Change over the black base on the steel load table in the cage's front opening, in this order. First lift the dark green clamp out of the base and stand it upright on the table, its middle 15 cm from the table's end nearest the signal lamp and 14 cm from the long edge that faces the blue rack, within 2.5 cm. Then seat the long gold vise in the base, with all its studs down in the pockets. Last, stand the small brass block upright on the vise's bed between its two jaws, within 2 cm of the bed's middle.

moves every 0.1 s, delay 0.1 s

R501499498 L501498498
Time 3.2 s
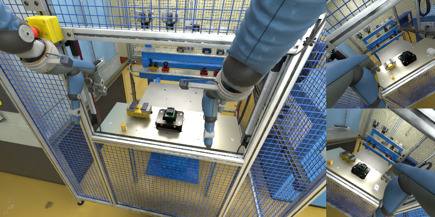C537 R539603368500600500520500598154t526483696i537667699m507668700r478668694e534452266 L429592383500600500480500402153t526517696i537333698m507332700r478331694e405442282

hold
Li501500500m501500500r500517502
Li503500500m502500500r500566490
Li504500500m503500500r502594454
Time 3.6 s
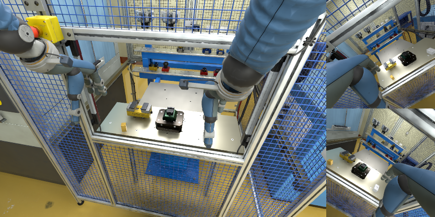C537 R539603368500600500520500598154t526483696i537667699m507668700r478668694e534452266 L429592383500600500480500402153t526517696i538333699m508332700r478357695e405442282

Lm503500500r504580417
Lr504537426
hold
Lr500499488
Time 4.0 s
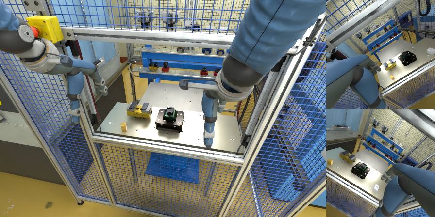C537 R539603368500600500520500598154t526483696i537667699m507668700r478668694e534452266 L429592383500600500480500402153t526518696i541333699m511332700r482436609e405442282

Lr500500497
hold
L503499501
L506500504501501500500
L510501509502502500500
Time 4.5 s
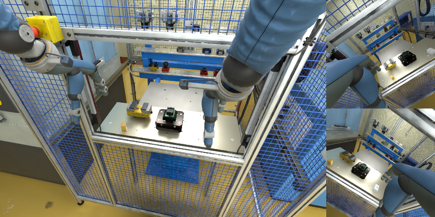C537 R539603368500600500520500598154t526483696i537667699m507668700r478668694e534452266 L430593384500600500480500402153t526518696i541333699m511332700r482436606e405442282

L515502513503503500500
L519503517503503500500
L523504521504503499500
L527506524505504499500
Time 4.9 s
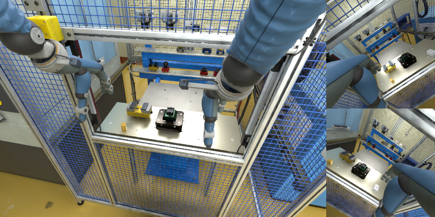C537 R539603368500600500520500598154t526483696i537667699m507668700r478668694e534452266 L435594389500600503476503403153t526518696i541333699m511332700r482436606e408444288

L532508527506504498500e504517535
L535510529507505498500e504519538
L539512531507505498500e504522541
L543513532508505498500e505525542
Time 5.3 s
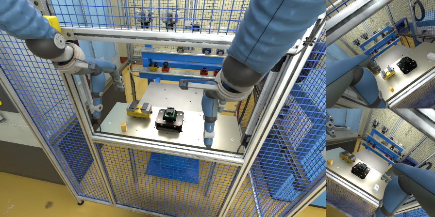C537 R539603368500600500520500598154t526483696i537667699m507668700r478668694e534452265 L446598400502600508471509405153t526518696i541333699m511332700r482436606e411449298

L546514533508504497500
L548516532508504496500
L549517532508504495500e505534545
L550518531508503495500e503537546
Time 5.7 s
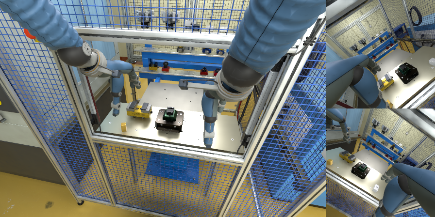C537 R539603368500600500520500598154t526483696i537667699m507668700r478668694e533452265 L464604413506598516466517407153t526518696i541333699m511332700r482436606e415457311

L550520529508502495500e502540546
L550521527508501495500e503542544
L549522525508500495500e503544543
L546522523508500495500e503546541
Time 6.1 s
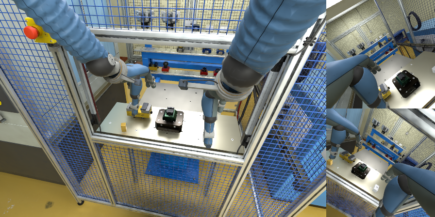C537 R539603367500600500520500598154t526483696i537667699m507668700r478668694e533452265 L481612423510597523466526409153t526518696i541333699m511332700r482436606e419468324

L543521521507499495500e502546539
L540522519506498495500e501547536
L537522516505497494500e501547534
L532522514505496495500e501547531
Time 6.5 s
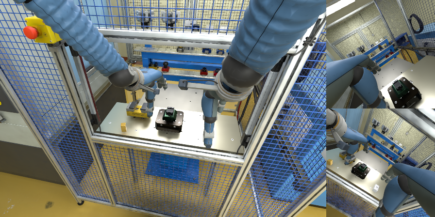C537 R539603367500600500520500598154t526483696i537667699m507668700r478668694e533452264 L493619430513595528469531410153t526518696i541333699m511332700r482436606e422481334

L528521512505496495500e501545528
L525520510504496496500e500544525
L521519508503496497500e501541522
L518517507502496497500e501538519
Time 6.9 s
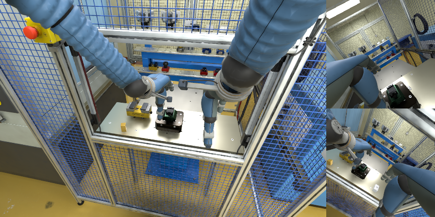C537 R539603367500600500520500598154t526483696i537667699m507668700r478668694e533452264 L502627434516593533475536410153t526518696i541333699m511332700r482436606e423493342

L514515505501496498500e501534516
L511512504501497498500e501530513
L509510503501497498500e501526511
L506508501e502521509
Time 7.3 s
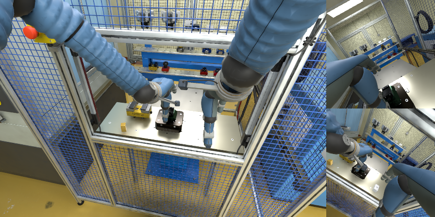C537 R539603367500600500520500598154t526483696i537667699m507668700r478668694e533452264 L506632436516593534480536409153t526518696i541333699m511332700r482436606e424501345

L505504501e502516507
L503502499e501512505
hold
hold
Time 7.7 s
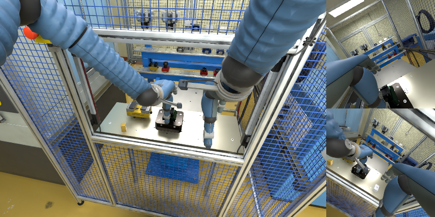C537 R538603367500600500520500598154t526483696i537667699m507668700r478668694e533452264 L507634437516592534481537409153t526518696i541333699m511332700r482436606e423504347

hold
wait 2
L501497497
hold
hold
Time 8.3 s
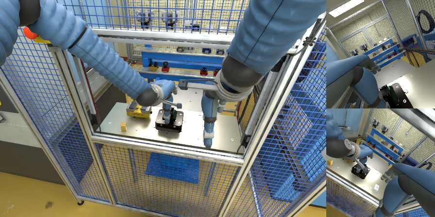C537 R539603367500600500520500598154t526483696i537667699m507668700r478668694e533452264 L507634436516592535481537409153t526518696i541333699m511332700r482436606e423504346

hold
hold
Le500508503
Le488516505
Le475525507
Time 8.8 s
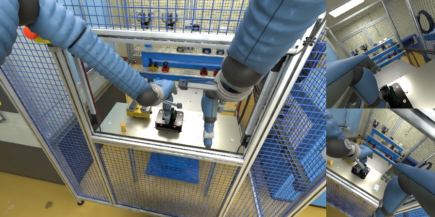C537 R538603367500600500520500598154t526483696i537667699m507668700r478668694e533452264 L507633436516592535481537409153t526518696i541333699m511332700r482436606e422505347

Le469534509
Le467537508
L501498499e468539507
Le468542506
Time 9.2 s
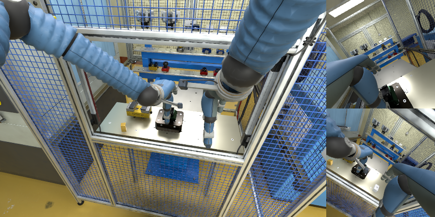C537 R539603367500600500520500598154t526483696i537667699m507668700r478668694e533452264 L507633436515593534481537409153t526518696i541333699m511332700r482436606e411514349

Le470543505
Le471543503
Le474545502
Le477545501
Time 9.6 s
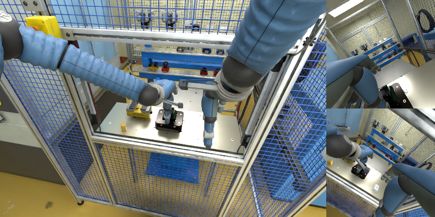C537 R539603367500600500520500598154t526483696i537667699m507668700r478668694e533452264 L507633436515593534481537409153t526518696i541333699m511332700r482436606e401526350

L500498499501500499500e479547500
Le482546499
Le483547498
L501499498e484545496
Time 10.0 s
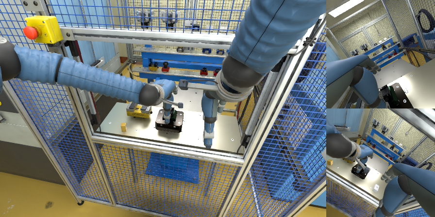C537 R539603367500600500520500598154t526483696i537667699m507668700r478668694e534452265 L507633436515593534481537409153t526518696i541333699m511332700r482436606e394540349

Re495506506 Le487546495
Le488545494
Le492543494
L501499499
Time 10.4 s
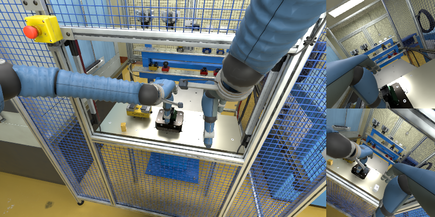C537 R539603367500600500520500598154t526483696i537667699m507668700r478668694e534451265 L507633436515593534481537409153t526518696i541333699m511332700r482436606e389554347

hold
hold
hold
hold
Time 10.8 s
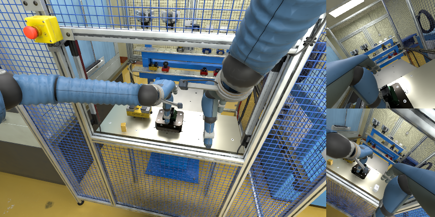C537 R539603367500600500520500598154t526483696i537667699m507668700r478668694e534451265 L507634436516592535481537409153t526518696i541333699m511332700r482436606e388557346

hold
Lt500492502i501512501m500508500
Lt500489502i501516501m500512500
Lt500490501i500514500m500512500
Lt500490500i500504500m500511500
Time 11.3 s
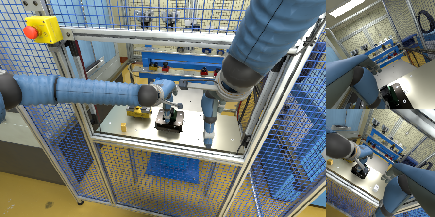C537 R539603367500600500520500598154t526483696i537667699m507668700r478668694e534452265 L507634436516592535481538409138t527508698i542347700m511342700r482436606e388557347

Lt500497500i500502500m500505500
Lt500496500m500504500
Li500502500m500501500
Lt500494501i500503501m500502500r500499497
Lt499500500i500501500m500501500r500499500
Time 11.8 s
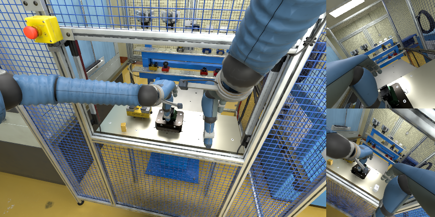C537 R539603367500600500520500598154t526483696i537667699m507668700r478668694e534452265 L507634436516592535481538409124t527500698i542351700m511350700r482435606e388557347

Lt500500499i500499500r500500501
L501500500496500501500t500495499i500507499m500505500
L501504501490500502500t500490500i500504500
L502507503484500503500t500494500i500505500m500505500e519488508
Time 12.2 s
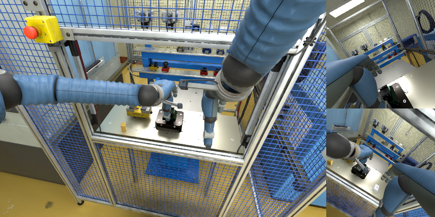C537 R539603367500600500520500598154t526483696i537667699m507668700r478668694e534452265 L507634436516593533481535408117t527497698i542355700m511353700r482435607e389556347

L502508504481500504500t500495500i500504500m500505500
L503509503480500504500i500504500m500505500
L502508503481500504500t500495500i500502500m500502500r500500499
L502509502484499503500t500499500m500502500r499500500
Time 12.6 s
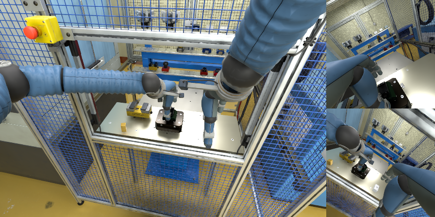C537 R539603367500600500520500598154t526483696i537667699m507668700r478668694e534452264 L507639437511599510480513403105t527490698i542360700m511359700r482435607e396550350

L502511501490499502500r499500500
L502514499r500500501
L501517498t500501500r501500500
L500515498501500500500
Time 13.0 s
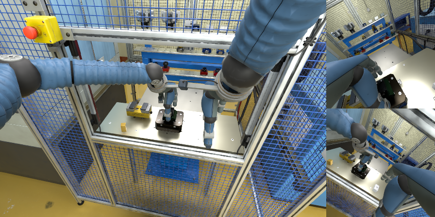C537 R539603367500600500520500598154t526483696i537667699m507668700r478668694e534451264 L508643436509600497480499402103t527489698i542360700m511360700r481435607e401550351

hold
hold
L501499498
Lt500492500i500509500m500508500
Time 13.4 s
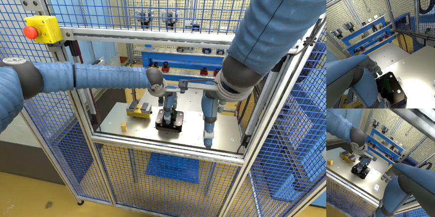C537 R539603367500600500520500598154t526483696i537667699m507668700r478668694e534451264 L507647437509600498480500402103t527490698i542360700m511360700r482435606e401552351

L501499498t500488500i500512500m500512500
Lt500488500i500512500m500512500
Lt500489500i500512500m501500500
Lt500503500i500512500m500499499
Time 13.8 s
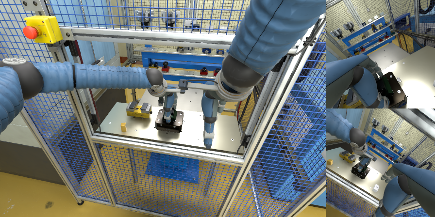C537 R539603367500600500520500598154t526483696i537667699m507668700r478668694e534451264 L507647437509600498480500402085t527480698i542372700m511366700r482435606e401552351

Lt500502500i500500499m500502499
Lt501493499i499503499m500506499r500500498
Lt501480498i499505499m500511499r500500495
Lt501474497i499511499m500514498
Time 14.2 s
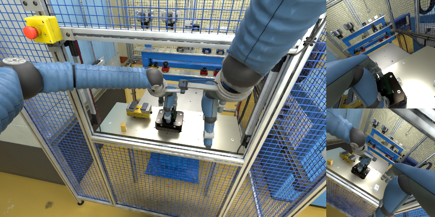C537 R539603367500600500520500598154t526483696i537667699m507668700r478668694e534451264 L507647437509600499480500402083t526478698i542374699m511365700r482435604e401552351

Lt501478498i499512499m500515498r500500495
L501498497t502477497i499515498m500514498r500500495
L501496498t502477497i499518498m499510499
L501493498r500499496e505504501
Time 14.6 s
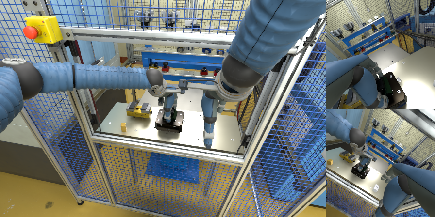C537 R539603367500600500520500598154t526483696i537667699m507668700r478668694e534451264 L508647437509600498480500402077t526476698i542374699m511372699r482435598e401552351

L501488498r500499496
L500482498501500500500
L500476498504500499500t503475497i499516498r500499496
L500478498505500499500
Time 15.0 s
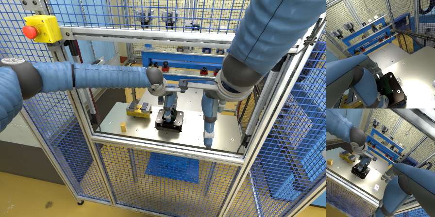C537 R539603367500600500520500598154t526483696i537667699m507668700r478668694e533451264 L507644436509600499480501402077t526477698i542375700m511373699r482434594e400550350

L501483498r499498497
L501491498
hold
hold
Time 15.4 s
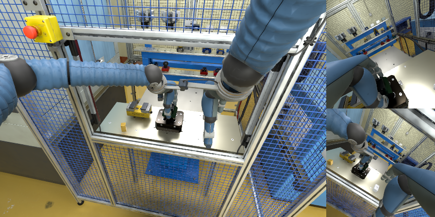C537 R539603367500600500520500598154t526483696i537667699m507668700r478668694e534451264 L507640436510599503480505402077t526477698i542375700m511373699r481432591e398549350

hold
R510498489 L514496496500498500500
R521498480 L529495493500497500500i498516498r500499499e530506507
R536498468e560485505 L550495489500495500500e548507510
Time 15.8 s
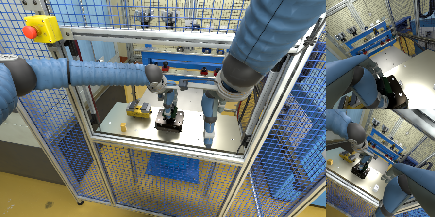C537 R541603365501600500520500598154t526483696i537667698m507668700r478668694e539450263 L511640436510599503482505402077t526477698i542375699m511373699r481432590e402549351

R547499461e574484503 L563495486501494501500e560508510
R552500456e577485500 L570496485501493501500
R553501454e571490494 L571497485501493501500
R551501454e563494488 L569501485500493500500
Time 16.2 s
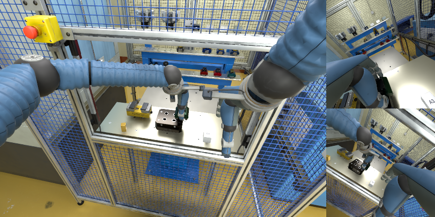C537 R554603354500600502520498598154t526483696i537667698m507668700r478668694e566443261 L529640433509600503488504401077t526477698i541375699m511373699r481431590e421551354

R548500456e555496485 L568504486499493500500
R540500462e543498486 L566509486498493500500
R531501471e528500490 L563514487498493500500
R519501482e510501497 L550518490499495500500
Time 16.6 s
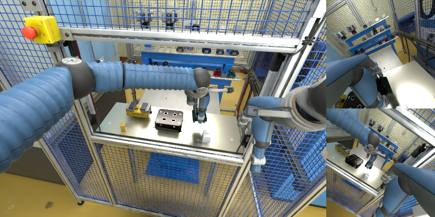C537 R569603340499600502520498598154t526483696i537667698m507668700r478668694e586442253 L551643428508600500497501400077t526477698i541375699m511373699r481431590e446554352

Re497501503 L534521493500496499500
L516522496501498499500
L504521498
L499518499
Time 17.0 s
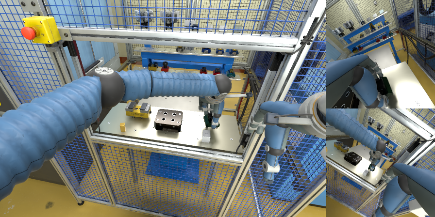C537 R572603337500600500520500598154t526483696i537667698m507668700r478668694e585441252 L563652426507600499501499400077t526477698i541375699m511373699r481431590e458559349

L498513499
L499507498
hold
hold
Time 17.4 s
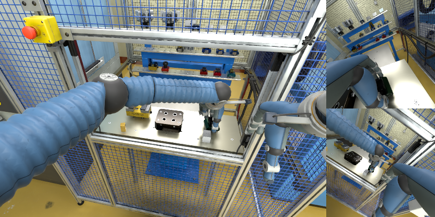C537 R573603337500600500520500598154t526483696i537667698m507668700r478668694e586441252 L564655426508600500501500400077t526477698i541375699m511373699r481431590e458562348

L498499499
hold
R498498499
hold
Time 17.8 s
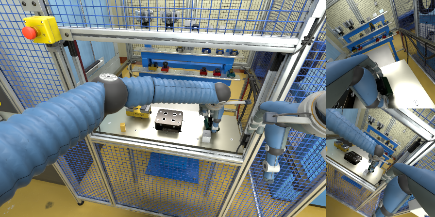C537 R573603337500600500520500598154t526483696i537667698m507668700r478668694e585441253 L564656426508600500501500400077t526477698i541375699m511373699r481431590e458562349

hold
R498497498
R498496498
hold
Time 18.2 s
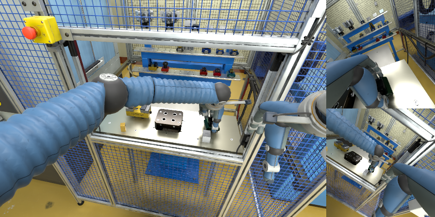C537 R572603337500600500520500598154t526483696i537667698m507668700r478668694e585441252 L564656426508600500501500400077t526477698i541375699m511373699r481431590e458562349

hold
hold
L498499501t503477497i499515498m500507498
L498500502t501490499i500507499m500503499
Lt500501500i500499500m500499500
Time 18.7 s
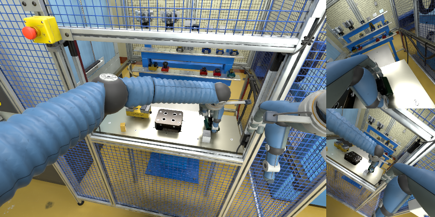C537 R572603337500600500520500598154t526483696i537667698m507668700r478668694e584441252 L564656427508600500501500400077t526477698i541375699m511374699r481431590e458562349

Lt500501500i500498500m500498500
Lt500502500i500496500m500496500
Lt500502500i500496500m500495500
Lt500507500i500492500m500492500r500502505
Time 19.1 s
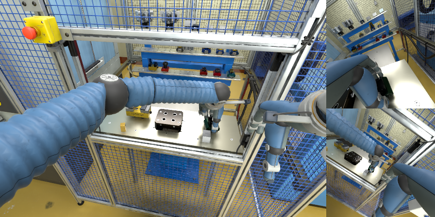C537 R572603337500600500520500598154t526483696i537667698m507668700r478668694e584441252 L563656427508600500501500400083t526481698i542372699m511371699r481431590e459562348

Lt500507500r501504510
Lt500505500r501503512
Lt500501500r500501509
Lt500499500r500500507
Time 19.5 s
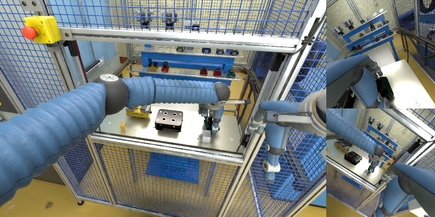C537 R572603337500600500520500598154t526483696i537667698m507668700r478668694e585441252 L563656427508600500501500400097t526488698i542365699m511364699r482435601e459562348

hold
L497498499
hold
hold
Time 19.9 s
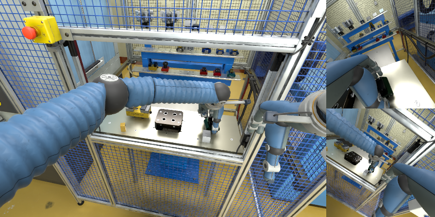C537 R572603337500600500520500598154t526483696i537667698m507668700r478668694e585441252 L563656427508600500501500400096t526487698i542365699m511364699r482435606e458562348

hold
hold
L499486498
L499474498501500500500t500503500i500496501m500497501
L498462498505500499500
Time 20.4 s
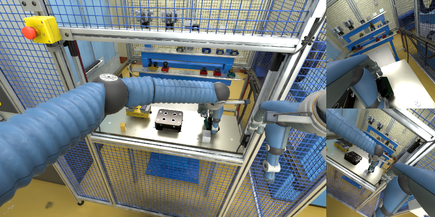C537 R572603337500600500520500598154t526483696i537667698m507668700r478668694e585441251 L563655427508600500501500400096t526487698i542365699m511364699r482435606e457560349

L495459497510501498500t500502500i500497500
L483465499513502498500e474486509
L470472502513503500500e461490508
Re500503509 L453481508512505501500
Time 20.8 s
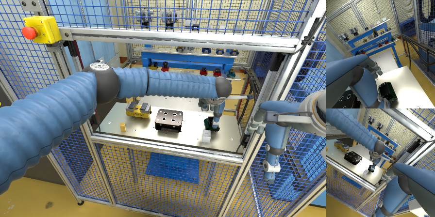C537 R572603337500600500520500598154t526483696i537667698m507668700r478668694e584441252 L561642428510599513500513401101t526489698i542361700m511361700r482435606e448553352

L442486512510506503500
L434490515509507503500
L432490515508507504500e440490503
L432490515508507504500e440494500
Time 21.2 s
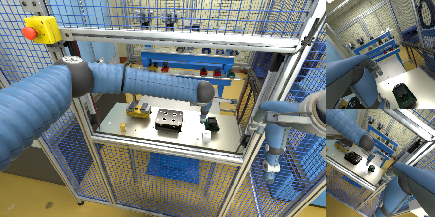C537 R573603337500600500520500598154t526483696i537667698m507668700r478668694e585441252 L542637433510596526493527404102t526489698i542361700m511361700r482435606e427550354

L432492515508506504500e440494496
Re498503508 L432494515507505504500e442496494
L432494517505504503500e444495491
Re495504506 L432496517e447497489
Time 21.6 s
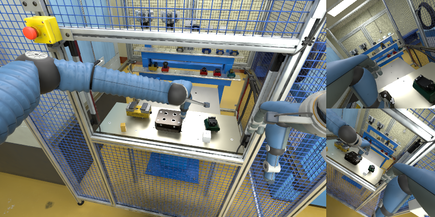C537 R573603337500600500520500598154t526483696i537667698m507668700r478668694e586441252 L520634439508593536485537408102t526489698i542361700m511361700r482435606e406548353

L432497517e451497488
L432497517e452495486
L432498517e456497485
L433497518e459497484
